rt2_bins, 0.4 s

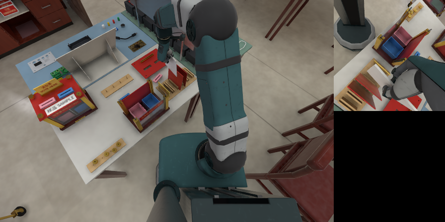R 589 150 1106, 40 -45 -80, -53 60 -60, 0, tips 15 45 121, 20 40 67, 5 41 64. Base. Head 0 66. Camera 0 173 1717, 41 0 -91, 0 -100 0

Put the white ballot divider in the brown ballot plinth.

0 85 180 153 128 128 136 255 128 128 128 128 128 128 128 128 128 128 128 128 128 128
